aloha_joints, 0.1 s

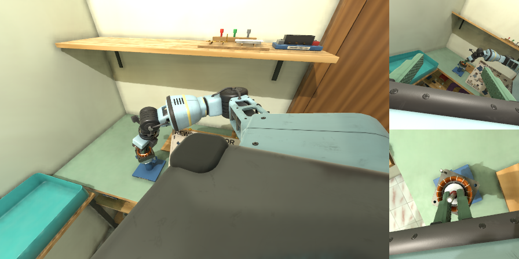R joints 85 65 -84 107 -115 65 44, 505 -356 152, 38 2 -92, 5 -100 0, 12. L joints 3 42 64 137 -56 75 -7, 274 349 470, 62 -78 -7, -75 -62 21, 110. Torso joints 497. Base. Head -61 39. Camera 83 -75 633, 38 -68 -63, -87 -49 0
[0.053, 0.739, 1.122, 2.396, -0.979, 1.314, -0.126, 1.00, 1.478, 1.141, -1.469, 1.869, -2.014, 1.137, 0.759, 0.11, 0.497, 0.000, 0.000, 0.000, -1.063, 0.676]

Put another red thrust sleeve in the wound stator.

[0.054, 0.740, 1.121, 2.396, -0.980, 1.313, -0.126, 1.00, 1.472, 1.139, -1.471, 1.864, -2.019, 1.130, 0.760, 0.06, 0.497, 0.000, 0.000, 0.000, -1.062, 0.676]
